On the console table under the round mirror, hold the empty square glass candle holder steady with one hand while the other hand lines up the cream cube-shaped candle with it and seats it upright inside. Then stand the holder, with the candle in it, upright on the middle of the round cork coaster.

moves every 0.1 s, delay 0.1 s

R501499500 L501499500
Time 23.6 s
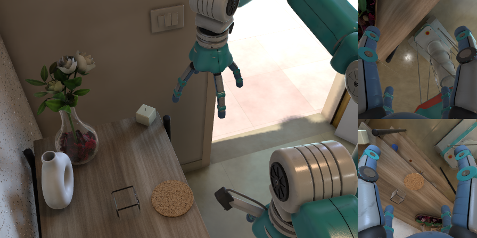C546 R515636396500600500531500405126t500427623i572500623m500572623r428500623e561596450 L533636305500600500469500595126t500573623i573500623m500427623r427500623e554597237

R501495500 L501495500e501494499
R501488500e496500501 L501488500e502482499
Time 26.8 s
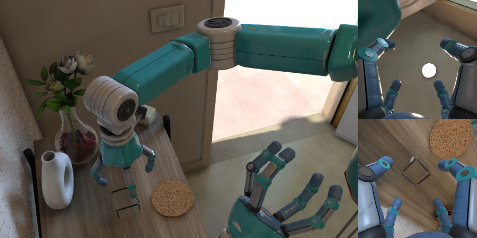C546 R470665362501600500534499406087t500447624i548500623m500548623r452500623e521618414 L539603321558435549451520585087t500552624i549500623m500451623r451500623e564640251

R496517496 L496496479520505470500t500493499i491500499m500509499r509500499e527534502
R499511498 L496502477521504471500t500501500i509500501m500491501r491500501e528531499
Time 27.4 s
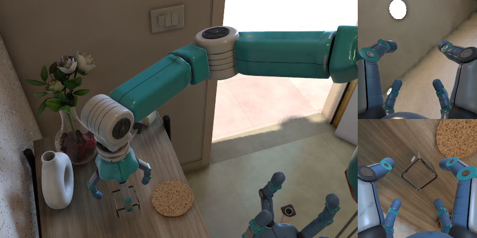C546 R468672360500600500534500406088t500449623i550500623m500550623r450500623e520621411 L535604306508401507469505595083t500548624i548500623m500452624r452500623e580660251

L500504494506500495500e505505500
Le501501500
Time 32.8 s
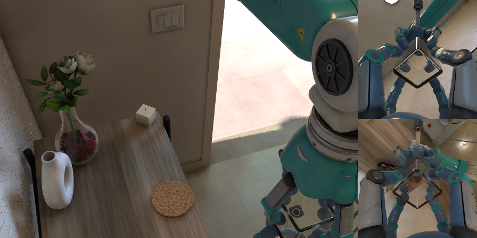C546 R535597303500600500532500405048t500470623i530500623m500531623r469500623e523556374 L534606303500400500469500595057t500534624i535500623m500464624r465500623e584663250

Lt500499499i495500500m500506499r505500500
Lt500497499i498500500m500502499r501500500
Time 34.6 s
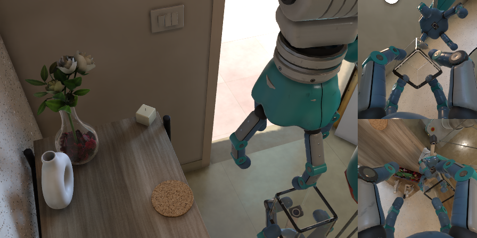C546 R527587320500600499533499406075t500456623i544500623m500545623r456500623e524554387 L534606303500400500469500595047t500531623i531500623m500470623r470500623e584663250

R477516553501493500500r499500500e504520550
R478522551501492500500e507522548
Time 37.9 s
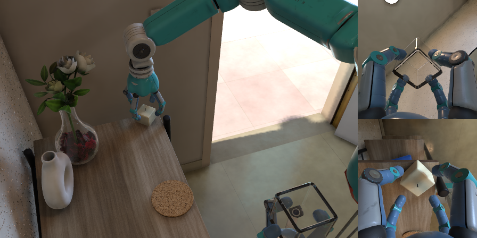C546 R477684431500600499589500454055t500467623i535500623m500535623r465500623e541597440 L534606303500400500469500595047t500531623i531500623m500470623r470500623e584663250

Rt500511500i488500500m500488500r512500500 Li479502492r521502492
Rt500502499i496500499m500495499r505500499 Li479502492r521502492
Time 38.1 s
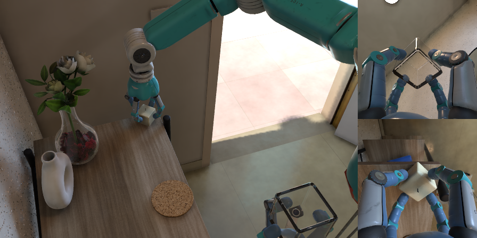C546 R477686431500600499589500454042t500473623i528500623m500529623r472500623e540598440 L534606303500400500469500595047t500531623i531500623m500470623r470500623e584663250

Rt500505498i492500497m500491497r508500497 Li479502492r521502492
Rt500507496i489500495m500488494r511500495 Li479502492r521502492
Rm500489495r510500496 Li479502492r521502492
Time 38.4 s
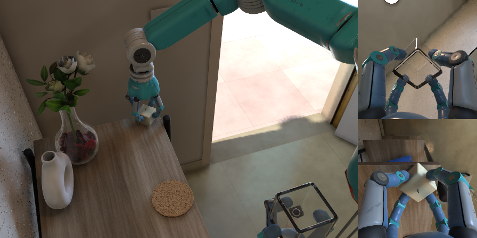C546 R477686431500600500589500454039t500474623i527500623m500527623r474500623e540598440 L534606303500400500469500595047t500531623i531500623m500470623r470500623e584663250

R501496500 Li479502492r521502492
R501486500t500507498m500490497 Li479502492r521502492
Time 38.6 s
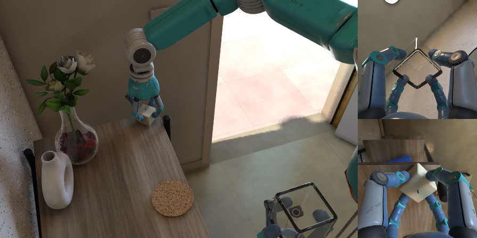C546 R477686431500600500589500454038t500475622i526500622m500526623r475500623e540598440 L534606303500400500469500595047t500531623i531500623m500470623r470500623e584663250

R501474500 Li479502492r521502492
R502459496 Li479502492r521502492
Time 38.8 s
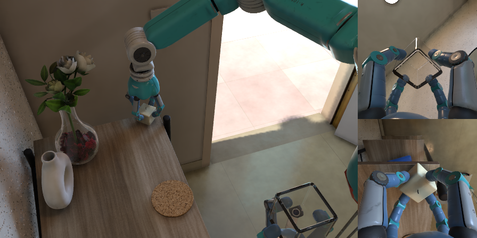C546 R477684431500600500589500454038t500475622i526500622m500526622r475500623e541597440 L534606303500400500469500595047t500531623i531500623m500470623r470500623e584663250

R503448492500501500500 Li479502492r521502492
R507444484500503500500 Li479502492r521502492
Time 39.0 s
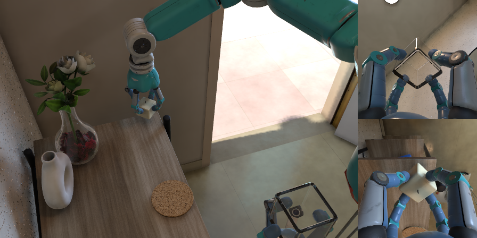C546 R477676430500600500589500454038t500475623i526500622m500526623r475500623e542594441 L534606303500400500469500595047t500531623i531500623m500470623r470500623e584663250

R511445477500505500500 Li479502492r521502492
R516451469500506500500 Li479502492r521502492
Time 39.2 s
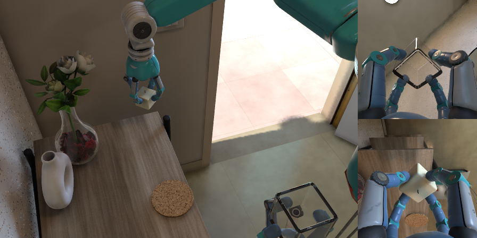C546 R478664427500600500588500452038t500475623i526500622m500526623r475500623e545589443 L534606303500400500469500595047t500531623i531500623m500470623r470500623e584663250

R519457463500507499500 Li479502492r521502492
R520461459500508499500 Li479502492r521502492
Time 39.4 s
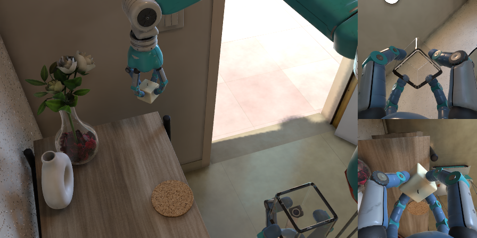C546 R481654421499600500586500448038t500475623i526500622m500526623r475500623e548585444 L534606303500400500469500595047t500531623i531500623m500470623r470500623e584663250

R521462457500509500500 Li479502492r521502492
R522463456500510500500 Li479502492r521502492
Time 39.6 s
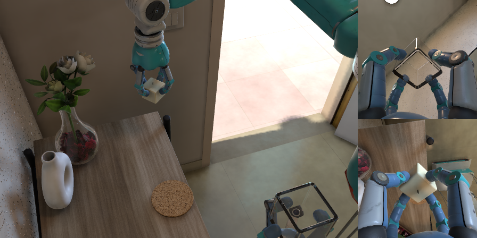C546 R485646412500600500582500443038t500475623i526500622m500526623r475500623e549582444 L534606303500400500469500595047t500531623i531500623m500470623r470500623e584663250

R522463456499510499500 Li479502492r521502492
R521464456499510499500 Li479502492r521502492
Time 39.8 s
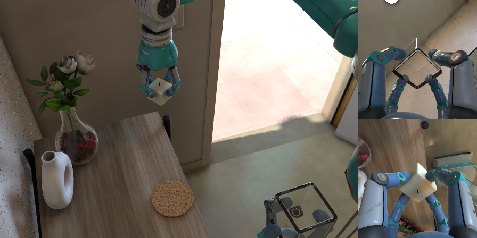C546 R490638402499600500578501437038t500475623i526500622m500526623r475500623e549580443 L534606303500400500469500595047t500531623i531500623m500470623r470500623e584663250

R520464456500511499500e487491488 Li479502492r521502492
R520463456500511500500 Li479502492r521502492
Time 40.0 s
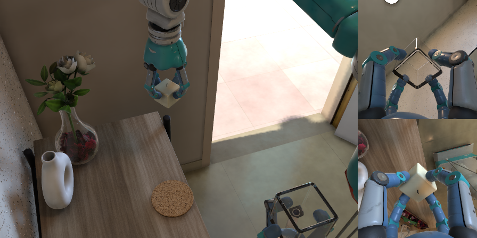C546 R494630393500600500573500432038t500475623i526500622m500526623r475500623e547579442 L534606303500400500469500595047t500531623i531500623m500470623r470500623e584663250

R521462456500511500500 Li479502492r521502492
R522463456499511500500 Li479502492r521502492
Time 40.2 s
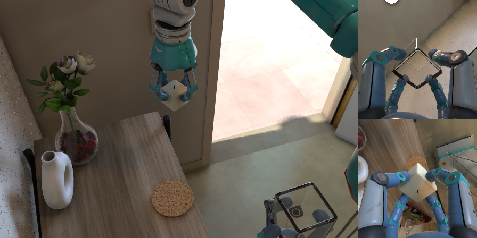C546 R498623383500600500567500426038t500475623i526500622m500526623r475500623e544577438 L534606303500400500469500595047t500531623i531500623m500470623r470500623e584663250

R522463456499511500500 Li479502492r521502492
R521463456500511499500 Li479502492r521502492
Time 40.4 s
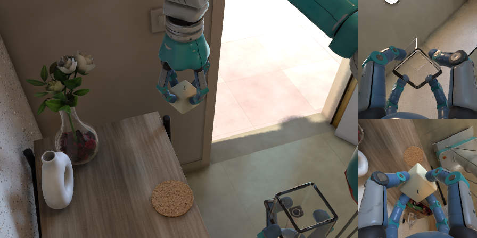C546 R502615373499600500561500421038t500475623i526500622m500526623r475500623e540575434 L534606303500400500469500595047t500531623i531500623m500470623r470500623e584663250

R521463456500510499500 Li479502492r521502492
R522463456500510500500e482479465 Li479502492r521502492
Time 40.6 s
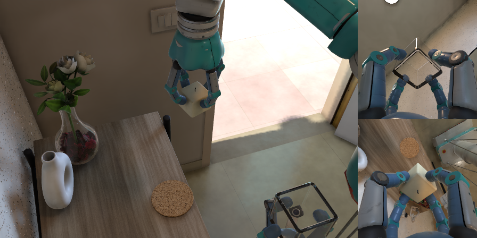C546 R507607364500600500554500416038t500475623i526500622m500526623r475500623e535573428 L534606303500400500469500595047t500531623i531500623m500470623r470500623e584663250

R522463457500509500500e485476463 Li479502492r521502492
R522463457499509500500e488476460 Li479503492r521503492
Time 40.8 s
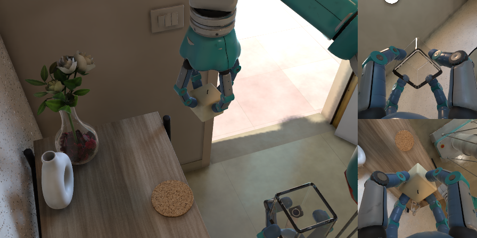C546 R511600354500600500548500412038t500475623i526500622m500526623r475500623e530568421 L534606303500400500469500595047t500531623i531500623m500470623r470500623e584663250

R521464456499508499500e495470460 Li479503492r521503492
R522466455500507499500e500468457 Li479503492r521503492
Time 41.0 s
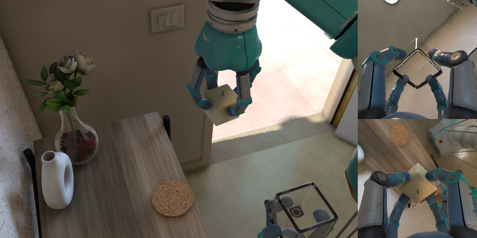C546 R516592345500600500542500409038t500475623i526500622m500526623r475500623e528563412 L534606303500400500469500595047t500531623i531500623m500470623r470500623e584663250

R524468453500506500500i491499497m501489496r509499497e501472454 Li479503492r521503492
R525475450e501479452 Li479503492r521503492
